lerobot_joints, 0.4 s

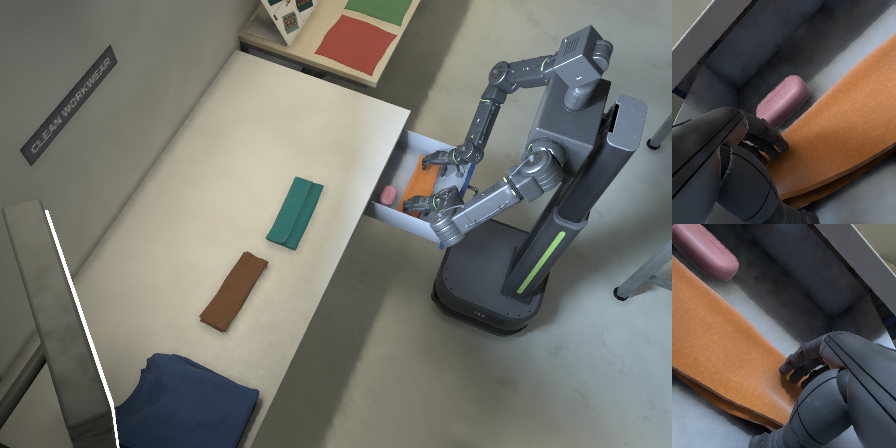R joints 41 25 -108 93 -9 -69 109, 386 -54 672, 9 0 -100, 100 1 9, 60, tips 13 3 104, 17 75 105, 3 76 105, -11 76 103, -23 76 91. L joints 46 37 -114 99 -11 -63 114, 387 140 672, 8 0 -100, -100 0 -8, 60, tips 13 -3 104, 18 -75 105, 4 -76 105, -11 -76 102, -23 -77 91. Torso joints 759. Base. Camera 262 1352 2641, 17 -46 -87, -92 -39 3
{"right_j1.pos": 41.3, "right_j2.pos": 25.1, "right_j3.pos": -107.9, "right_j4.pos": 93.4, "right_j5.pos": -8.9, "right_j6.pos": -69.5, "right_j7.pos": 109.2, "right_grip.pos": 74, "right_thumb_x.pos": 12.5, "right_thumb_y.pos": 3.3, "right_thumb_z.pos": 104.3, "right_index_x.pos": 17.5, "right_index_y.pos": 75.5, "right_index_z.pos": 105.4, "right_middle_x.pos": 3.3, "right_middle_y.pos": 75.6, "right_middle_z.pos": 105.1, "right_ring_x.pos": -11.0, "right_ring_y.pos": 76.0, "right_ring_z.pos": 102.6, "right_little_x.pos": -22.8, "right_little_y.pos": 75.6, "right_little_z.pos": 91.5, "left_j1.pos": 46.2, "left_j2.pos": 37.1, "left_j3.pos": -114.1, "left_j4.pos": 98.6, "left_j5.pos": -11.1, "left_j6.pos": -63.0, "left_j7.pos": 114.5, "left_grip.pos": 75, "left_thumb_x.pos": 12.6, "left_thumb_y.pos": -2.7, "left_thumb_z.pos": 104.1, "left_index_x.pos": 17.6, "left_index_y.pos": -75.4, "left_index_z.pos": 105.3, "left_middle_x.pos": 3.7, "left_middle_y.pos": -75.6, "left_middle_z.pos": 105.2, "left_ring_x.pos": -10.6, "left_ring_y.pos": -75.8, "left_ring_z.pos": 102.4, "left_little_x.pos": -22.8, "left_little_y.pos": -77.4, "left_little_z.pos": 90.8, "t1.pos": 759.2, "forward.pos": 0.0, "left.pos": 0.0, "turn_left.pos": 0.0}

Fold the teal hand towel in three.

{"right_j1.pos": 58.0, "right_j2.pos": 17.2, "right_j3.pos": -130.7, "right_j4.pos": 94.3, "right_j5.pos": 1.6, "right_j6.pos": -70.9, "right_j7.pos": 127.6, "right_grip.pos": 74, "right_thumb_x.pos": 12.6, "right_thumb_y.pos": 3.3, "right_thumb_z.pos": 104.3, "right_index_x.pos": 17.4, "right_index_y.pos": 76.3, "right_index_z.pos": 105.1, "right_middle_x.pos": 3.3, "right_middle_y.pos": 75.6, "right_middle_z.pos": 105.1, "right_ring_x.pos": -11.0, "right_ring_y.pos": 76.0, "right_ring_z.pos": 102.6, "right_little_x.pos": -23.1, "right_little_y.pos": 77.2, "right_little_z.pos": 91.4, "left_j1.pos": 46.4, "left_j2.pos": 37.5, "left_j3.pos": -114.2, "left_j4.pos": 99.7, "left_j5.pos": -11.0, "left_j6.pos": -63.6, "left_j7.pos": 114.3, "left_grip.pos": 75, "left_thumb_x.pos": 12.6, "left_thumb_y.pos": -2.0, "left_thumb_z.pos": 104.2, "left_index_x.pos": 17.6, "left_index_y.pos": -75.4, "left_index_z.pos": 105.4, "left_middle_x.pos": 3.6, "left_middle_y.pos": -76.1, "left_middle_z.pos": 104.7, "left_ring_x.pos": -10.6, "left_ring_y.pos": -75.9, "left_ring_z.pos": 102.3, "left_little_x.pos": -22.7, "left_little_y.pos": -76.8, "left_little_z.pos": 91.6, "t1.pos": 759.3, "forward.pos": 0.0, "left.pos": 0.0, "turn_left.pos": 0.0}
